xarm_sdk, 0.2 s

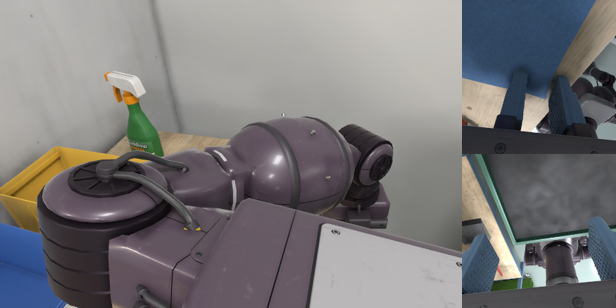R 567 17 1087, 0 0 -100, 0 -100 0, 94. L 435 440 913, 0 0 -100, 28 -96 0, 26. Camera 14 433 1385, 74 35 -57, 36 -93 -11
right.set_servo_cartesian([566.8, 17.0, 1087.5, 180.0, 0.0, 0.0])
right.set_gripper_position(850)
left.set_servo_cartesian([435.1, 440.1, 913.3, -179.7, 0.0, 16.4])
left.set_gripper_position(235)

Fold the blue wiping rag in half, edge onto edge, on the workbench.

left.set_servo_cartesian([434.5, 440.4, 905.6, -179.8, -0.1, 16.5])
left.set_gripper_position(233)
